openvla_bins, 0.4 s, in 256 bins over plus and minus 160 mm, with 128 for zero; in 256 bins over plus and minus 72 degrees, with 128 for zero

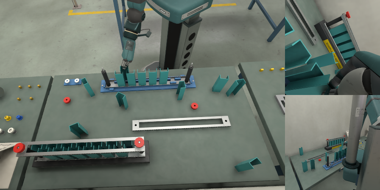R -89 -139 805, -35 52 78, -4 82 -57, 0, tips 16 39 125, 17 51 125, 6 45 63. Base. Camera 773, -4 -50 -86

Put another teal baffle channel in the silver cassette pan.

127 123 132 128 131 129 0 128 128 128 128 128 128 128 128 128 128 128 128
